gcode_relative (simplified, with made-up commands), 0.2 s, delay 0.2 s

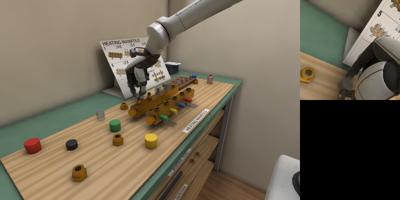R 723 34 43, -1 0 -100, 99 -12 -1, 12, tips 21 42 177, 22 89 178, 9 62 105, -14 57 94, -30 56 84. Base. Camera 209 499 321, 63 -66 -41, -73 -68 -2

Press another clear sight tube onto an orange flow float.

G91 G1 X0.0 Y-0.5 Z11.7 A0.0 B0.0 C0.0 S0.0
M100 (thumb) 0.3 1.5 -0.5
M100 (middle) 0.1 0.5 -3.9
M100 (ring) 0.1 -0.2 -3.4
M100 (little) 0.5 1.1 -3.1
